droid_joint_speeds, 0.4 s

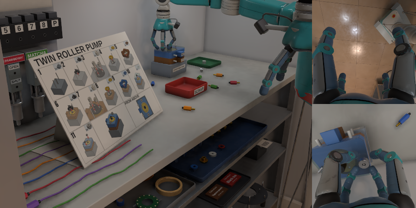R joints 80 80 -81 43 103 -91 -4, 477 -664 134, -1 -1 -100, 96 -27 -1, 35, tips 0 -24 123, 24 0 123, 0 24 123, -23 0 123. L joints 88 69 -50 105 -72 112 -30, 418 280 265, 0 0 -100, 0 -100 0, 126, tips 0 73 123, 73 0 123, 0 -73 123, -73 0 123. Torso joints 408. Base. Camera 808 845 484, -18 -91 -37, -98 19 1

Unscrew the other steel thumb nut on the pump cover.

[0.07, -0.01, -0.17, -0.04, 0.11, 0.04, 1.97, 0.72, 0.000, 0.000, 0.000, 0.000, 0.000, 0.000, 0.000, 0.000, 0.000, 0.000, 0.000, 0.000, 0.00, 0.00, 0.00, 0.00, 0.00, 0.00, 0.00, 0.00, 0.000, 0.000, 0.000, 0.000, 0.000, 0.000, 0.000, 0.000, 0.000, 0.000, 0.000, 0.000, 0.000, 0.000, 0.000, 0.000]
